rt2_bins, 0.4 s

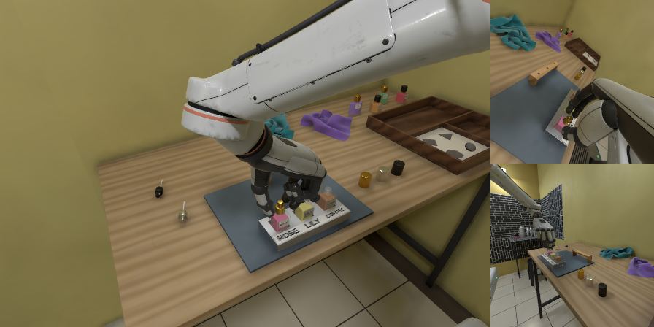R 485 108 98, 0 0 -100, 13 -99 0, 32, tips 21 40 177, 33 93 178, 9 94 178, -14 57 94, -30 55 85. Camera 112 348 513, 75 -33 -58, -42 -91 -3

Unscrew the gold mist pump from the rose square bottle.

0 128 128 127 128 128 74 197 128 128 128 128 128 128 128 128 128 128 128 128 128 128 128
